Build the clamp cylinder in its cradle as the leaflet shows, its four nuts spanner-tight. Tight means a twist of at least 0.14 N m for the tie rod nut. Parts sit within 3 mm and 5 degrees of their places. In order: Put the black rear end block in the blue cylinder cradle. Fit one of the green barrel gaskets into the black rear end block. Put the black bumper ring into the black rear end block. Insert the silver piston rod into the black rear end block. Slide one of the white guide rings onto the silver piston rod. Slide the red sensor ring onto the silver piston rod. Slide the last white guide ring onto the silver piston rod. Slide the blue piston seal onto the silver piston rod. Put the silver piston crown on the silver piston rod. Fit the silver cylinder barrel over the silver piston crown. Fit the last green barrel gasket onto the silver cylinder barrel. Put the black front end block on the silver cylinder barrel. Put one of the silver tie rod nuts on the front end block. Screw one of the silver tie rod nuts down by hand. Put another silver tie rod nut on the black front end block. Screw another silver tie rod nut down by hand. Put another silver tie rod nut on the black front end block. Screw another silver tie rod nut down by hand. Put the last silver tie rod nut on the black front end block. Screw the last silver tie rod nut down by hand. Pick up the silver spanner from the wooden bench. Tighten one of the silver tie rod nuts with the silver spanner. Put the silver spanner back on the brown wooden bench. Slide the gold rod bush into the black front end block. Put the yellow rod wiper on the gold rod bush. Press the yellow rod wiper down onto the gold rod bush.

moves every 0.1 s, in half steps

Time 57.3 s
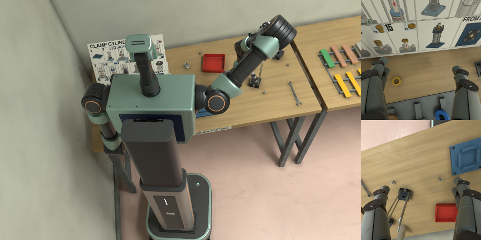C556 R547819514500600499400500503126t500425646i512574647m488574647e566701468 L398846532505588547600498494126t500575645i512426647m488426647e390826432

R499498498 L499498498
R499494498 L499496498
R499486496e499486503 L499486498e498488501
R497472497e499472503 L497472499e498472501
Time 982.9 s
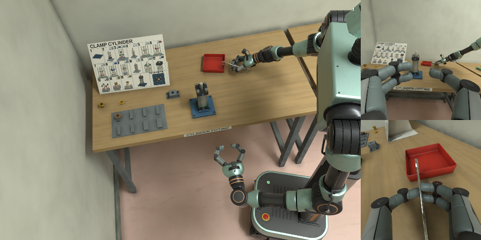C556 R542856573417553518524504597000t500490630i512506629m488507631e632773522 L521809416485491598599498515029t500524629i512477631m488477631e602784346

hold
R502496499
R502494499t500507494i500496499m500495497
R504492499496500499500
R503492497494502500500
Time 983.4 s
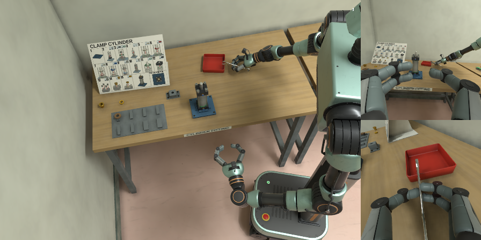C556 R542855574418554517524506597000t500490629i512506630m488506631e632772522 L521809416485491598599498515029t500524629i512477631m488477631e602784346

R502494495487504500500
R504498492482504502500
R501500491479506501500
R501502491479506501500
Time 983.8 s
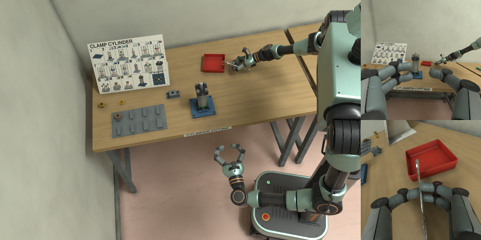C556 R542856572418555513528519594000t500490629i512506630m488506631e632772523 L521809416485491598599498515029t500524629i512477631m488477631e602784346

R503500490479506501500
R506500492479506501500
R504498494482506502500
R504498494485504501500i500497500m500495497
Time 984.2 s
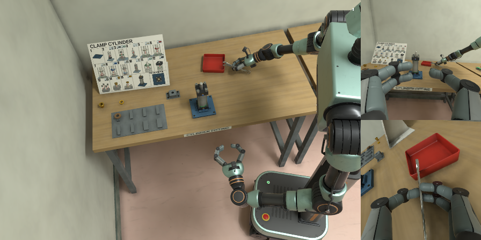C556 R542856571418556509532532589000t500490629i512506630m488506631e631772523 L521809416485491598599498515029t500524629i512477631m488477631e602784346

R502498495489502500500
R502498495494502500500
R501496497496502501500
hold
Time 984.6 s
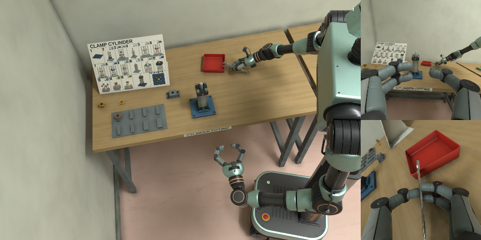C556 R542856571418556507533536587000t500490629i512507630m488506631e631772523 L521809416485491598599498515029t500524629i512477631m488477631e602784346

hold
hold
R502498499
R502500499
R502502499
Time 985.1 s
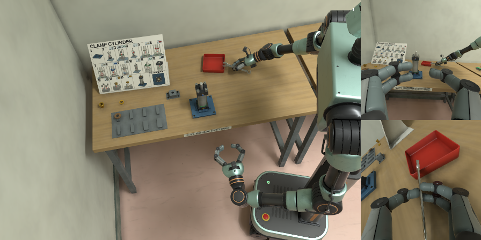C556 R543856571418556507533536587000t500490629i512507631m488506631e631772523 L521809416485491598599498515029t500524629i512477631m488477631e602784346

R501502497
hold
R501500497
R501500497
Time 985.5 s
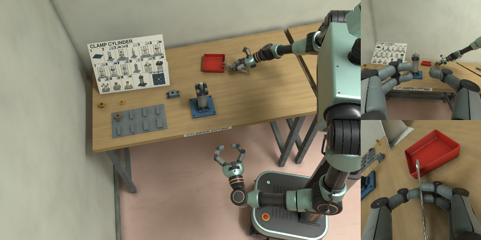C556 R543857571417556507533536587000t500490629i512507631m488507631e630772523 L521809416485491598599498515029t500524629i512477631m488477631e602784346

R501500497
R502500499
R502502499
hold
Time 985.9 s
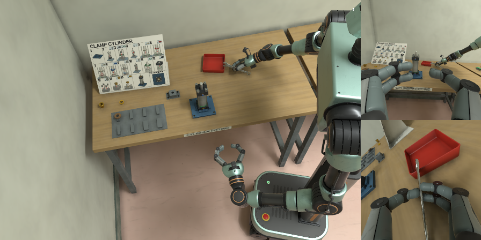C556 R542857571417556507532536587000t500490629i512507630m488507631e629772523 L521809416485491598599498515029t500524629i512477631m488477631e602784346

R502502499
R502498499
hold
R502496499
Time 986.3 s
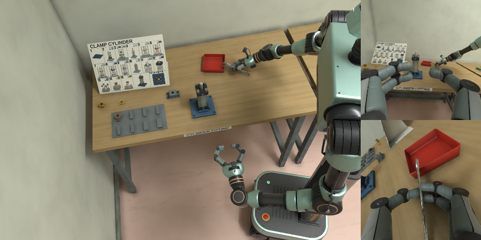C556 R542857571417556507532536587000t500490629i512507630m488507631e629772523 L521809415485491598599498515029t500524629i512477631m488477631e602784346

hold
hold
hold
R502496499
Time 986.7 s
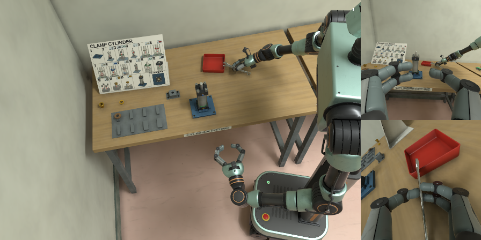C556 R542857571417556507533536587000t500490629i512507630m488507631e630772523 L521809416485491598599498515029t500524629i512477631m488477631e602784346

R502492499t500506496m500494496
R498492501
R494494502
R492496501
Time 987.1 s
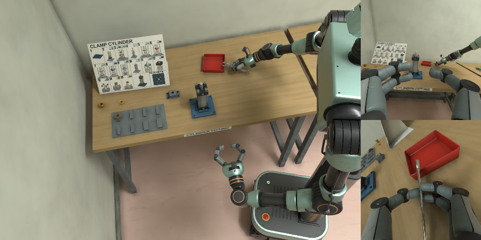C556 R542857571418556507533536587000t500490629i512507631m488506631e630772523 L521809416485491598599498515029t500524629i512477631m488477631e602784346

R492498501
R492498501
R494498500
R497500499
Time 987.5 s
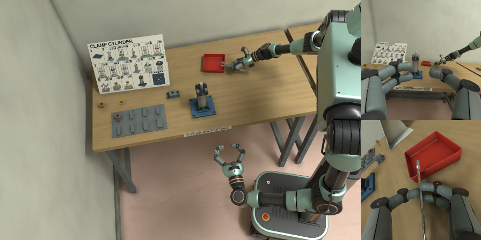C556 R540857572417556507533537587000t500490629i512507631m488506630e627772523 L521809416485491598599498515029t500524629i512477631m488477631e602784346

R499498498
hold
hold
hold
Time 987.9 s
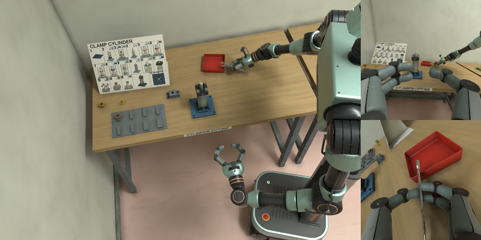C556 R540857572417556507533536587000t500490629i512507631m488506630e627772523 L521809416485491598599498515029t500524629i512477631m488477631e602784346

R502498499
R502500499
R501500497
R501500497
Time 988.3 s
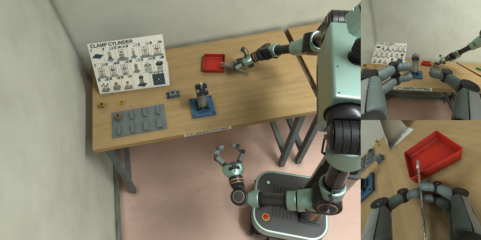C556 R540857572417556507533536587000t500490629i512507631m488506630e626772523 L521809416485491598599498515029t500524629i512477631m488477631e602784346

hold
R502500499
hold
R501500497
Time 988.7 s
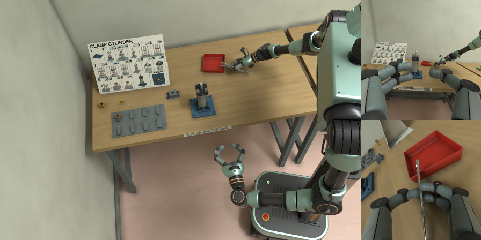C556 R540857572417556507532536587000t500490629i512507631m488506631e626772523 L521809416485491598599498515029t500524629i512477631m488477631e602784346

R503500497
R504500499
R502500499
hold
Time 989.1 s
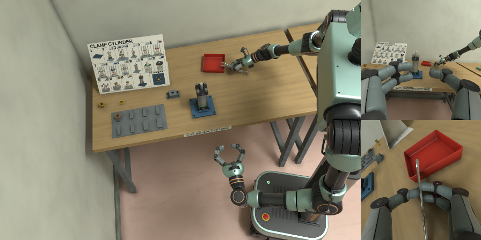C556 R540858572417556507532537587000t500490629i512507631m488506631e625772523 L521809416485491598599498515029t500524629i512477631m488477631e602784346

hold
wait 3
R504500499
hold
R502498499
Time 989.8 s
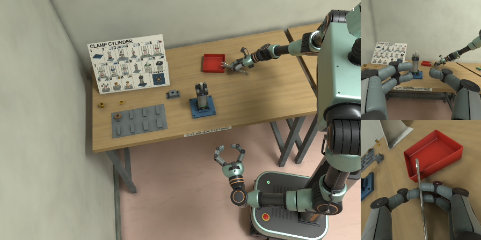C556 R540858572417556507532536587000t500490629i512507631m488506631e625772523 L521809415485491598599498515029t500524629i512477631m488477631e602784346

hold
hold
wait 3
Rt500505497m500495496
R504498499t500502499i500499500m500498499
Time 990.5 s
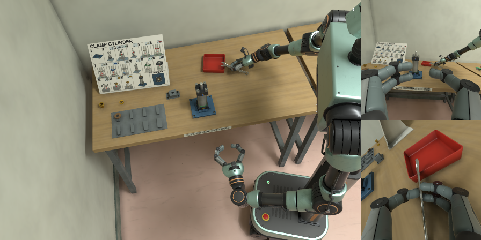C556 R540858572417556507532536587000t500490629i512507631m488507631e625772523 L521809416485491598599498515029t500524629i512477631m488477631e602784346

Rt500499500i500501500m500501500
Rt500498500i500502500m500502500
Rt500498500i500503500m500503500
hold
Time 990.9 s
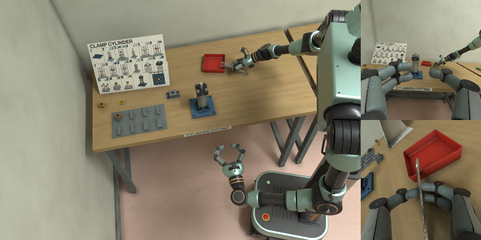C556 R540858572418556507533536587004t500488629i512509631m488508631e626772523 L521809416485491598599498515029t500524629i512477631m488477631e602784346

Rt500497500i500503500m500503500
Rt500498500i500503500m500503500
hold
hold
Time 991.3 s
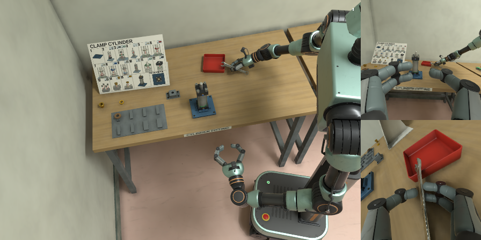C556 R540858572418556507533536587009t500486629i512512631m488512631e626772523 L521809416485491598599498515029t500524629i512477631m488477631e602784346

Rt500498500i500503500m500504500
R502496499502500499500t500497500i500504500m500505500
R502498499504500499500t500498500i500503499m500503499
R503498501509502497500t500494500i500506499m500506499
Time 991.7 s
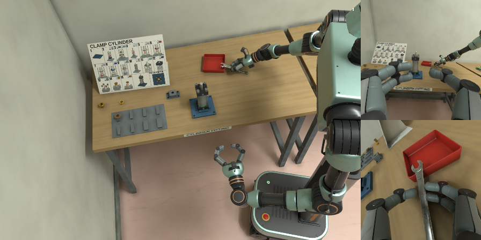C556 R540858572418557509533535588015t500484629i512516631m488516631e626772523 L521809416485491598599498515029t500524629i512477631m488477631e602784346

R502498499515504495500t500497501i500503500m500502500
R503496501521506493500t500491500i500509500m500509500
R503496503525506491500t500498500i500502500m500502500
R501494504526506491500t500490500i500510500m500510500
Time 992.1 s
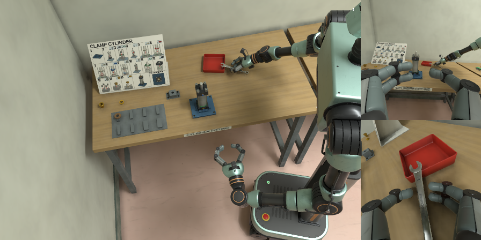C556 R540858573422559521538519591028t500477629i512522630m488522631e631773521 L521809416485491598599498515029t500524629i512477631m488477631e602784346

R503496503526506491500t500498500i500502500m500502500
R504498501523506492500t500491501i500509500m500509500
R502498499519506493500m500506500
R502496499514504497500i500505500
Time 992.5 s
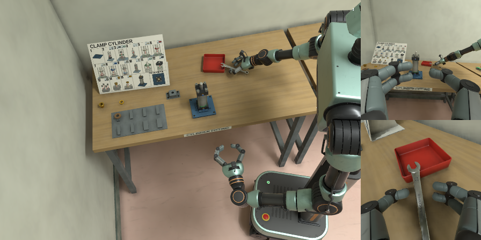C556 R540858574426559533542502591044t500469630i512530631m488530631e634774519 L521809416485491598599498515029t500524629i512477631m488477631e602784346

R502496499508502499500t500498500
hold
hold
hold
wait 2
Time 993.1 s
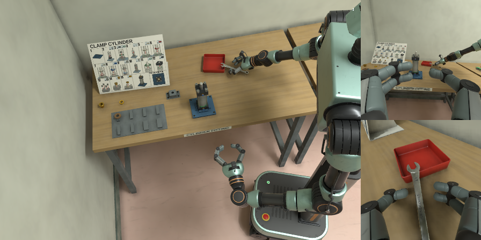C556 R541858574427559534543500590046t500468630i512531631m488531631e634775518 L521809416485491598599498515029t500524629i512477631m488477631e602784346

R501496497499500498500
R501498497498498494500
R499498498497498492500
R500496500497498491500
